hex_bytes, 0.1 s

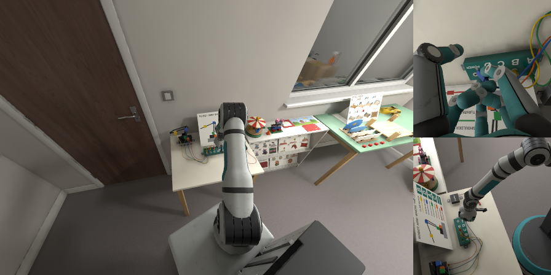R 113 869 743, 5 98 19, -61 -12 79, 46, tips 0 -61 146, 10 -6 147, -12 -18 91, -8 7 147, 14 5 119. Base. Camera 966, 0 71 71, 100 0 0

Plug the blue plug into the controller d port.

7D582781379B87B88BCC5800800800800800800800800800800800800800800800800800800
